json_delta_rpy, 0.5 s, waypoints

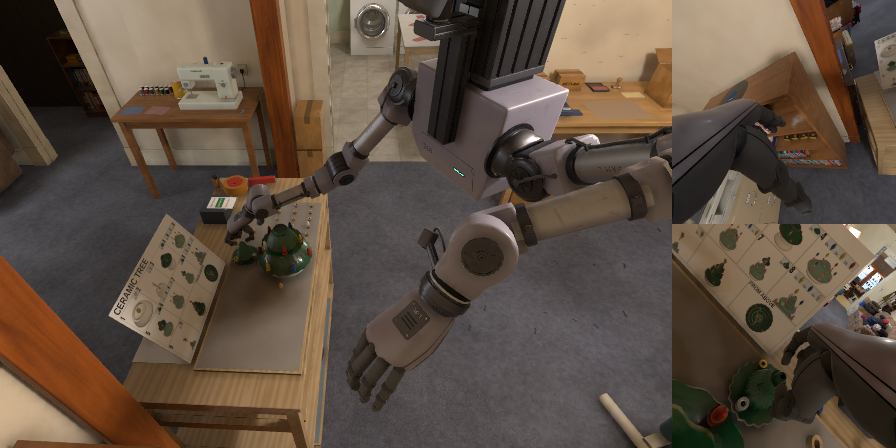R 561 -498 949, 0 0 -100, 97 -26 0, 15, tips 15 25 109, 23 68 110, 5 43 74, -11 40 66, -27 37 60. L 488 386 1466, 0 0 -100, -100 0 0, 96, tips 15 12 123, 26 -105 124, 5 -106 125, -16 -106 122, -40 -102 103. Base. Camera 665 607 1996, -31 -67 -68, -89 45 -4

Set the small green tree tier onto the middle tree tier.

{"right": {"position": {"x": -0.5, "y": -0.5, "z": -8.1}, "rotation": {"roll": -0.1, "pitch": -0.1, "yaw": 0.0}, "thumb": {"thumb_x": 0.0, "thumb_y": 0.9, "thumb_z": 0.0}, "index": {"index_x": 0.0, "index_y": -0.4, "index_z": 0.0}, "middle": {"middle_x": 0.0, "middle_y": 0.2, "middle_z": -0.2}, "ring": {"ring_x": -0.5, "ring_y": 0.0, "ring_z": 0.1}, "little": {"little_x": 0.2, "little_y": 0.0, "little_z": 0.1}}, "left": {"position": {"x": 0.0, "y": 0.0, "z": 0.2}}, "base": {"forward": -0.1, "left": 0.1, "turn_left": 0.0}}
